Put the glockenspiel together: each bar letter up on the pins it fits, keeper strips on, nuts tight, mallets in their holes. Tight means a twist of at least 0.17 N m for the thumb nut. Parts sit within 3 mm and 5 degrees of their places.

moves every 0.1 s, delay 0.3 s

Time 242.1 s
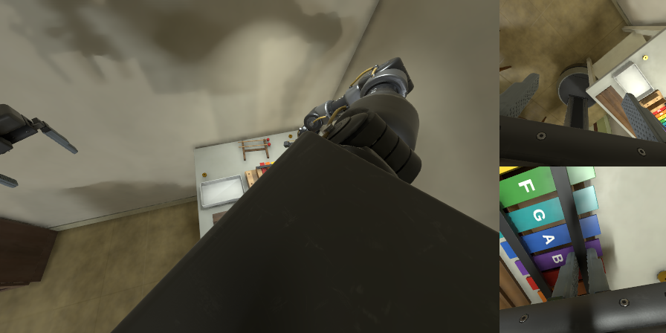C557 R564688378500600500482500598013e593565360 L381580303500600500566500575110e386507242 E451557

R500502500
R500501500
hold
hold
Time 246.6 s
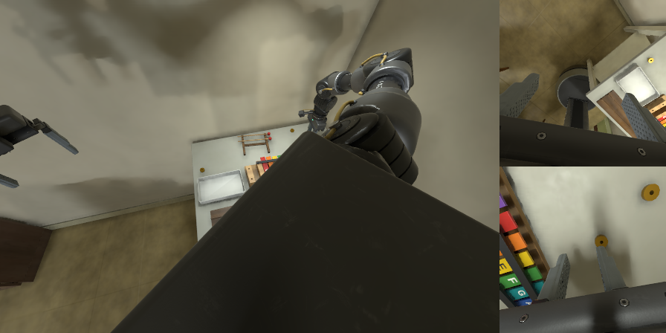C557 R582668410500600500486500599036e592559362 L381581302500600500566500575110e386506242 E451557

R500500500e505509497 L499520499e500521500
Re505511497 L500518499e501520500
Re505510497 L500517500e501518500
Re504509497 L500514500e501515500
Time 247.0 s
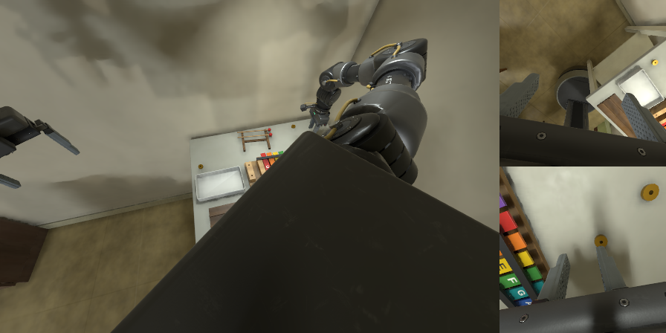C557 R582659410500600500486500599036e595553361 L381581303500600500566500575110e386507242 E451557

R500500500e502507498 L500511500e500512500
Re501506499 L500509499e500509500
L500506500e500506500
hold
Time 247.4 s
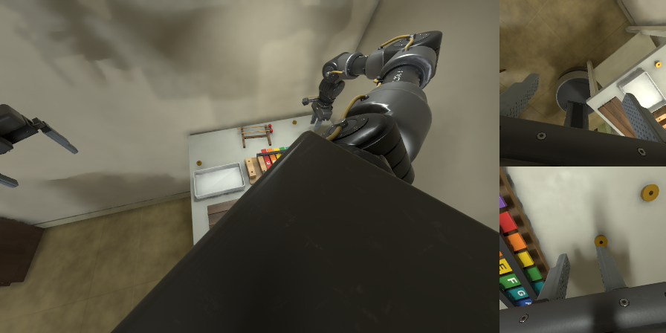C557 R582651410500600500486500599036e597549359 L381580303500600500566500575110e386506242 E451557

L500501500
hold
hold
R500502501500501500500
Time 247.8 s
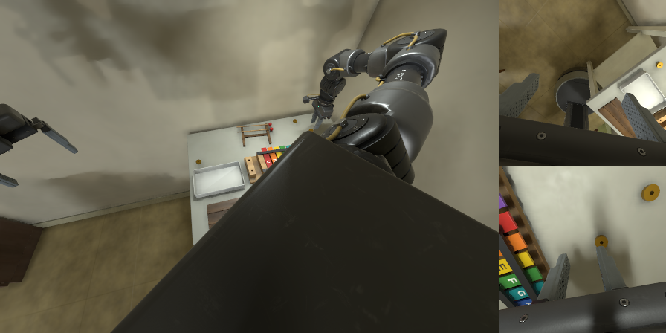C557 R582649410500600500486500599036e598549359 L381580303500600500566500575110e386507242 E451557

R501503502500502500500
R502506504500505500500
R502509507500508500500
R503512510500511499500
R504513512500513499500
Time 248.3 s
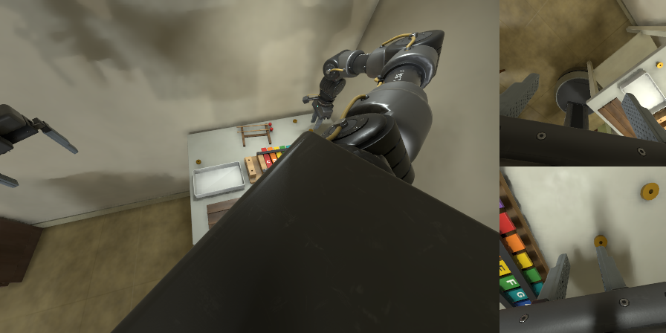C557 R582650410499600500488500599036e597549359 L381580303500600500566500575110e386507242 E451557

R504515513500515500500
R503517513500514500500
R503520510500510500500
R502521505500506499500
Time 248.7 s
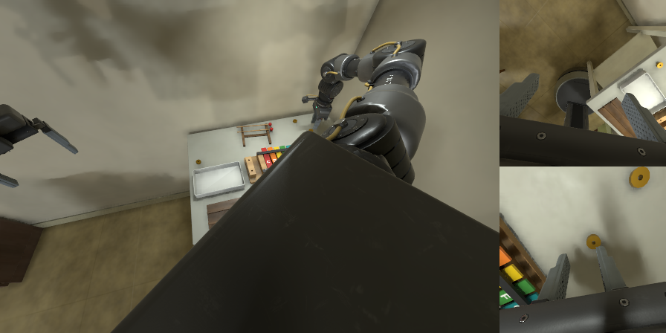C557 R584655415500600500504500600036e594555361 L381580303500600500566500575110e386507242 E451557

R501517502
R500511501501501500500
hold
hold
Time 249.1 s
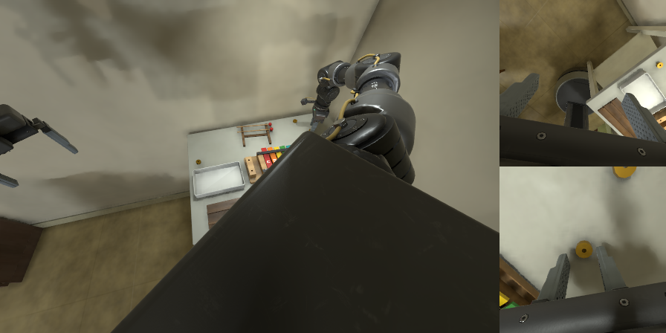C557 R585664418500600499517501598036e587563365 L381580303500600500566500575110e386507242 E451557

hold
hold
R500501500
R501502500
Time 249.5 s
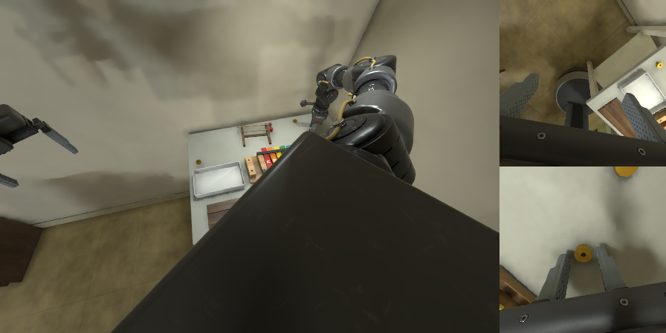C557 R585666418500600500518500598036e586565365 L381580303500600500566500575110e386507242 E451557

R501504500
R501506500
R500507500
R500507500
R500505500
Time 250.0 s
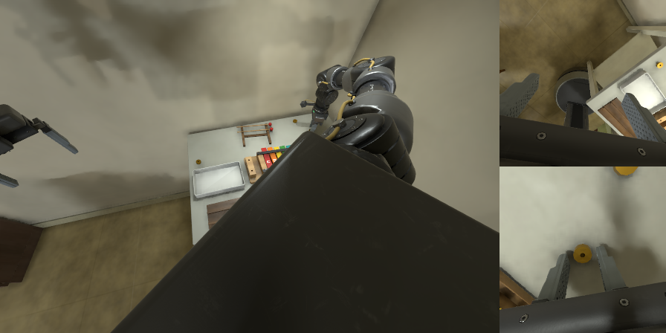C557 R585667418500600500518500598036e586565365 L381580303500600500566500575110e386507242 E451557

R501503500
hold
hold
R499500500
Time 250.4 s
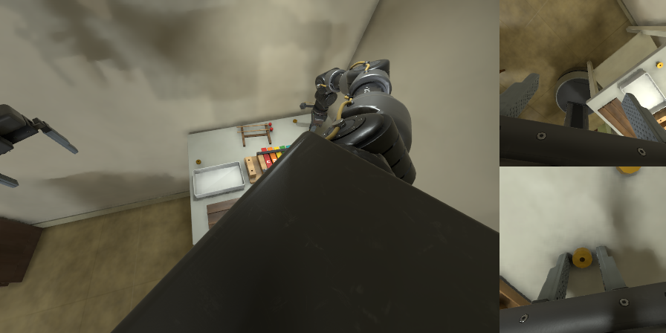C557 R585669418500600500518500598036e584567365 L381580303500600500566500575110e386507242 E451557

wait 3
R500500500500500500495
hold
R500500499500500500495
hold
R500499500500500500495
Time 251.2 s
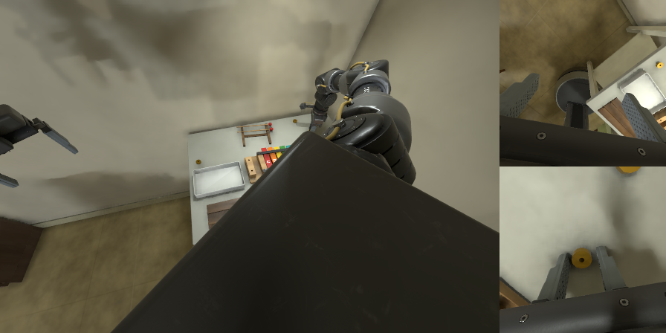C557 R585670419500600500518500598033e584568365 L381580303500600500566500575110e386507242 E451557

hold
R500500500500500500495
hold
hold
